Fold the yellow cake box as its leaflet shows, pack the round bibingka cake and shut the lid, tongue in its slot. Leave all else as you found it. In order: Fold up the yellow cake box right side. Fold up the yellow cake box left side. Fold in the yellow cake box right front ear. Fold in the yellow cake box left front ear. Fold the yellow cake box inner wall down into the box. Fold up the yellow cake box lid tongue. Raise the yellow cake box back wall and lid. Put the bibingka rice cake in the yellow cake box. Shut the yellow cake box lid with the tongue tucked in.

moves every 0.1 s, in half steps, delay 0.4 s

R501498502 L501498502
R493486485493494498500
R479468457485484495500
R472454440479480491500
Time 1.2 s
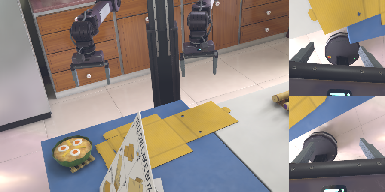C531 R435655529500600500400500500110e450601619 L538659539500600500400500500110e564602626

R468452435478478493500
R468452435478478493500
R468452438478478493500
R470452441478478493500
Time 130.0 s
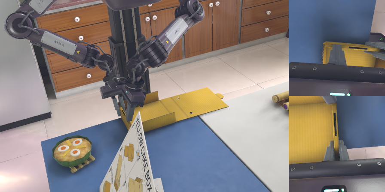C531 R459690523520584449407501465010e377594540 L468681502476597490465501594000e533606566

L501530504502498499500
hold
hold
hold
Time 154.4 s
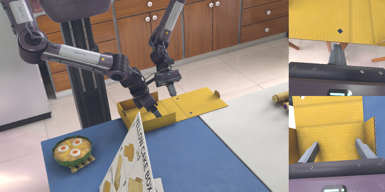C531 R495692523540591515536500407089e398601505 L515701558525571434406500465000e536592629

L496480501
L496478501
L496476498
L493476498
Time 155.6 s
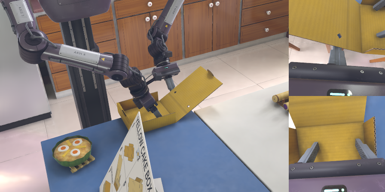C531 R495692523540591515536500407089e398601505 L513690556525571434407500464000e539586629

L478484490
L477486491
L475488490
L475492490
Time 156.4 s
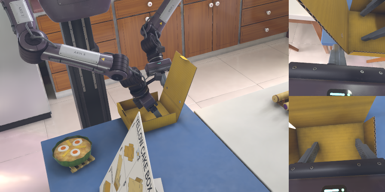C531 R495692523540591515536500407089e398601505 L506683553525571434407500464000e538587629

L483498496
L486500496
L486500496
hold
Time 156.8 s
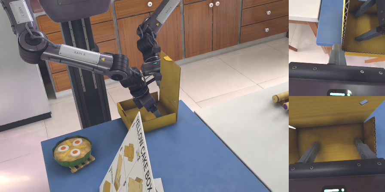C531 R495692523540591515536500407089e398601505 L501682551525571434407500464000e537590629

hold
L501500502
L510500505
L517502507
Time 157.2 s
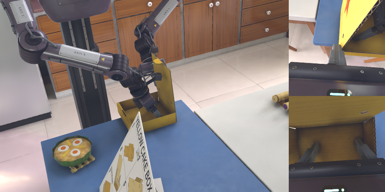C531 R495692523540591515536500407089e398601505 L499682550526571434407500464000e536592629

L519504510
L522506510
L522508510
L523510509
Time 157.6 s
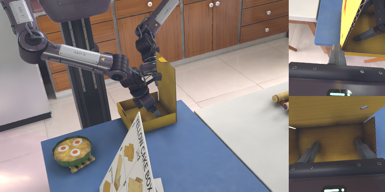C531 R495692523540591515536500407089e398601505 L501682551525571434407500464000e536591629

L522512510
L519512507
L515512511
L505504533504500502500
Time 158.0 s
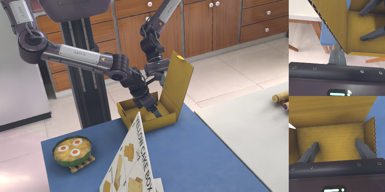C531 R495692523540591515536500407089e398601505 L506683553525571434407500465000e538587630

L492494552507500502500
L490492538
hold
hold
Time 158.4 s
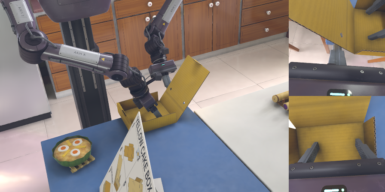C531 R495692523540591515536500407089e398601505 L510686555525571434407500465000e539585630

L498500501
L498498501501500502514
R497502503 L492492499506506500507
R500496503 L486484496508512501509
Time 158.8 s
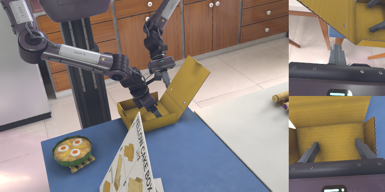C531 R495692523540591515536500407089e398601505 L509685562524573436407500465000e540582631

R504492499 L483482496508514501500
R509488495 L483482496508516501513
R509492489 L483482496508516501500
R508496482 L483480496508516501513
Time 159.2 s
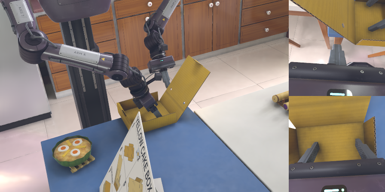C531 R495692523539591515536500407089e398601505 L508684561522575437405501467000e540581631

R509498474 L482482494508514501500
R511498467 L483482496508514501504
R513500463 L483482496510516502500
R513498463 L483482496510516502505
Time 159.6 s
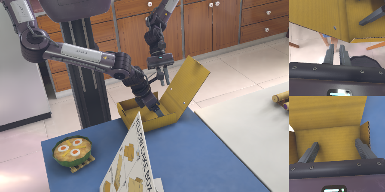C531 R497691521539591515536500407089e399600505 L505680560514579440402502479017e543575630

R511498464 L483482496508516501500
R512498465 L483482496508514501504
R511498464 L482482494508514501500
R511498464 L483484496508516501504
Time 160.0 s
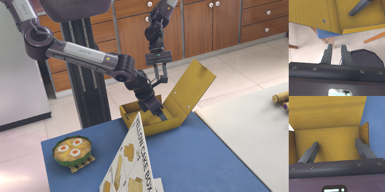C531 R500691513539591515536500407089e403599506 L502677559507583445400502490026e544568629

R510498462 L483484496510516502500
R510498465 L485482497511514501504
R508498472 L485480497508514501500
R504496480 L485482497508514501500
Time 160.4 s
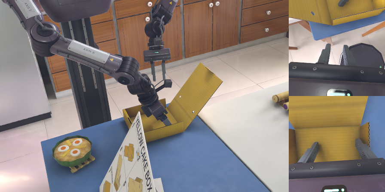C531 R503691505539591515536500407089e408596507 L499673558501587450400502502034e545563629

R499496490 L489488499506510500500
hold
hold
R497498503
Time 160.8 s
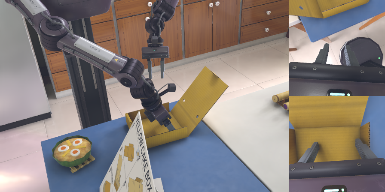C531 R505691499539591515536500407089e415594511 L496670557495589456401501512038e546560628

hold
hold
hold
hold
R494496502
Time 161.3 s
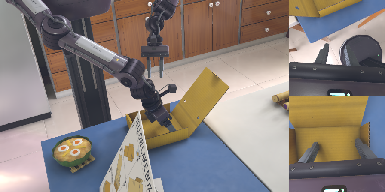C531 R506691497539591515536500407089e417593512 L495668557493591458401500516038e546559628

hold
R494496502
hold
hold
hold
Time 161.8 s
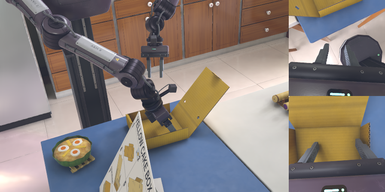C531 R506691497539591515536500407089e417593512 L495668557493591458401500516038e546559628

R488476508 L495498485504514499506
R477456510 L493496467506526498511
R466448500498502504500e452482454 L493496458507530496500
R459448496498504510500 L493496458507532496517
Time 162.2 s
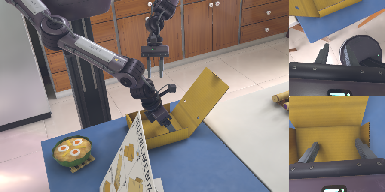C531 R506691497539591515535500407089e416593511 L495668557493591458401500516038e546559628

R461448494498506510500 L496496461507532496500
R459452493498506510503 L494496460507532496510
R446466486497504508500 L482498455507528496500e498562449
R429480476498502507507 L470500447507526496507
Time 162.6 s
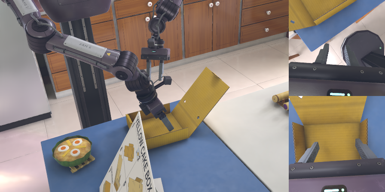C531 R501682498537592513534499406089e407592504 L494668549487592464406500534045e546564626

R420490471500500506500 L464502444506526495500
R421490470 L463502445506524495507
R423488472498498504500 L466502448505524496500
R424490473498500504504 L466502448503526495506
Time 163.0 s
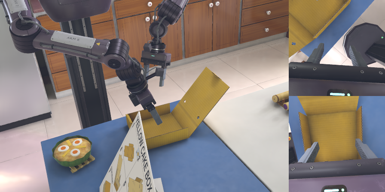C531 R490673495532594510531499405093e398588497 L492667540482594472416500555068e546576619

R420494474498500504500 L467500449505526493500
R415500475e437486488 L463500448506524495505
R414502474500500503500 L453504443505520496500e472514403
R413502472500500503503 L441508440502516496504e471498399
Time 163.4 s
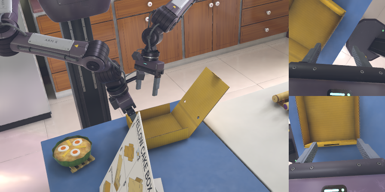C531 R473671488529595509531499405100e384586492 L484668527480596480428500570082e542590602

R412504475501500504500 L436506439500514497500e463490399
R415502475498500504500 L438506440500514497505e456490406
R417502477498500504500 L441506440500514497500
R417502474500500503503 L438506440500516497505
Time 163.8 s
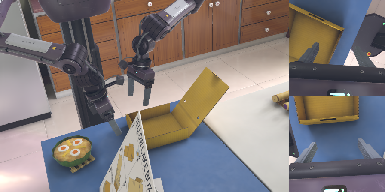C531 R455671482527596508531499405103e369584489 L476669514481597486441500581091e536596583

R417502474500500503500 L438506440500516497500
R417502474498500504500 L438506440500514497504
R417502477 L439506439500514497500
R418502476500500503504 L438506440500514497505
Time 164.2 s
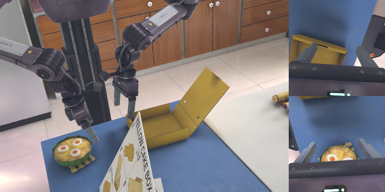C531 R437672476524597507531500405106e355581490 L462671501482598489451500587101e527595563

R418502476498500504500 L439506442500516497500
R424504479498500504500 L443506443500514497500
R451510489 L460510466
R480516496 L480514489500502500500
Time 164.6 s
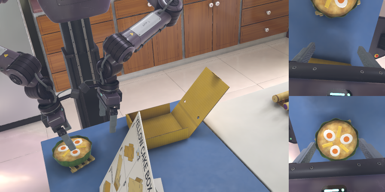C531 R418673470522597507531500405110e342578494 L448673486483598493461500592110e511595548

R496518501 L490516498
R500516503 L492516499
R498510501
Re508496493 L497502503
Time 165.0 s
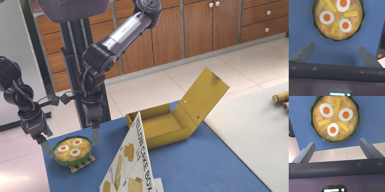C531 R404675465520598506531500405110e334576497 L437676476484599495469500595110e494591537

hold
hold
hold
hold
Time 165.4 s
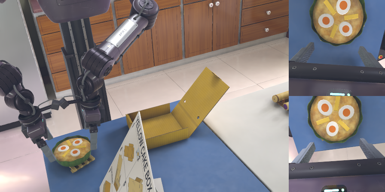C531 R404678465520598506531500405110e334577497 L435678476483598495469500595110e490592537

R503498503 L503498503
R505498503 L504498505
R505498503
hold
hold
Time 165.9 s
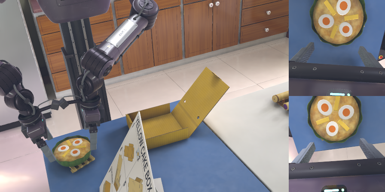C531 R404678465520598506531500405110e334577497 L435678476483598495469500595110e490592537

L501498504
R500500503 L501500504
R500512503 L498514501
R500528503 L496528498
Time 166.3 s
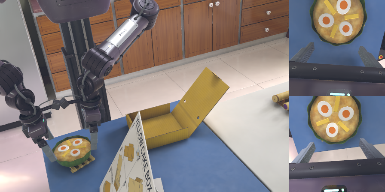C531 R405678465520598506531500405110e335577497 L436678476483598495469500595110e490592537

R501534504 L494534500
R504532505 L494532500
R510524505 L493524501
R511516506 L490514501
R510508505 L491508502
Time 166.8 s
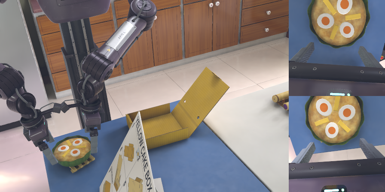C531 R405682465520598506531500405110e336578497 L435683475483599495469500595110e488593537

R508502503 L493502501
R505500503
R503498503
hold
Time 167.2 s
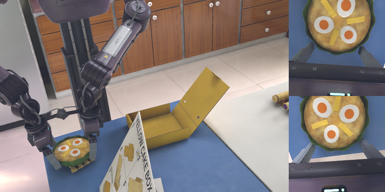C531 R406688466520598506531500405110e338581496 L433688475483598495469500595110e483594537

hold
R500498503500500500497 L501498504500500500497
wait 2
R501498502500500500508
R501498502500500500497 L501498504497500500497
hold
